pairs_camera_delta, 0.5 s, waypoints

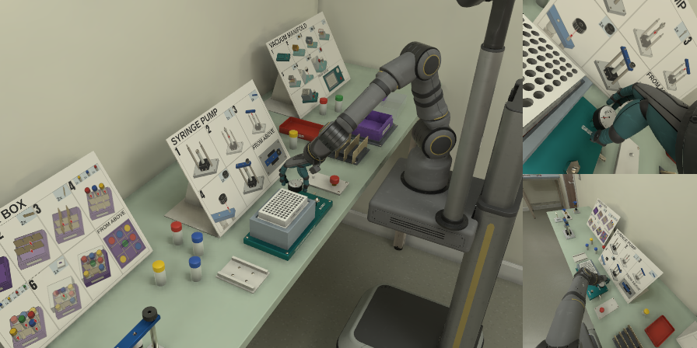R 95 32 1573, 2 83 56, -83 -30 47, 54, tips 12 6 105, 18 73 105, 3 73 105. Base. Camera 974, -1 -83 -56

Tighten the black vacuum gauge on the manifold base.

position x=+4 y=+0 z=+0 rotation rx=-0.7 ry=-41.2 rz=-27.7 grip=+1 thumb thumb_x=+0 thumb_y=-1 thumb_z=+0 index index_x=+0 index_y=+0 index_z=+0 middle middle_x=+0 middle_y=+1 middle_z=+1 | base forward=+0 left=+0 turn_left=+0.0
